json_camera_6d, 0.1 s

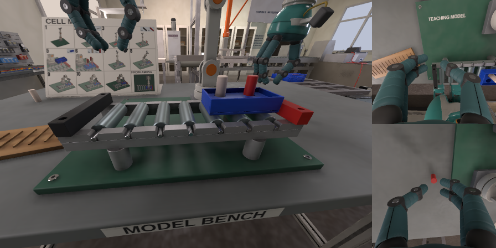R 235 -128 344, -6 87 49, -99 0 -12, 24, tips 0 -21 146, 12 20 147, -12 20 146. L -140 -154 229, -6 86 50, 100 7 0, 25, tips 0 22 146, 12 -20 147, -12 -20 147. Base. Head 3 30. Camera 137, 0 -87 -50
{"right": {"position": [0.235, -0.128, 0.344], "rotation": [0.110, 0.490, -0.865, -0.992, 0.004, -0.123], "gripper": 0.024, "thumb": [0.000, -0.021, 0.146], "index": [0.012, 0.020, 0.147], "middle": [-0.012, 0.020, 0.146]}, "left": {"position": [-0.140, -0.154, 0.229], "rotation": [0.034, -0.501, 0.865, 0.998, 0.067, -0.001], "gripper": 0.025, "thumb": [0.000, 0.022, 0.146], "index": [0.012, -0.020, 0.147], "middle": [-0.012, -0.020, 0.147]}, "base": [0.000, 0.000, 0.000], "head": [0.060, 0.522]}

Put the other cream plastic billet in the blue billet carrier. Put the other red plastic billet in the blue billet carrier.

{"right": {"position": [0.235, -0.126, 0.346], "rotation": [0.110, 0.497, -0.861, -0.992, 0.006, -0.123], "gripper": 0.024, "thumb": [0.000, -0.021, 0.146], "index": [0.012, 0.020, 0.147], "middle": [-0.012, 0.020, 0.147]}, "left": {"position": [-0.199, -0.164, 0.249], "rotation": [-0.070, -0.500, 0.863, 0.996, 0.020, 0.092], "gripper": 0.025, "thumb": [0.000, 0.022, 0.146], "index": [0.012, -0.020, 0.147], "middle": [-0.012, -0.020, 0.147]}, "base": [0.000, 0.000, 0.000], "head": [0.059, 0.520]}
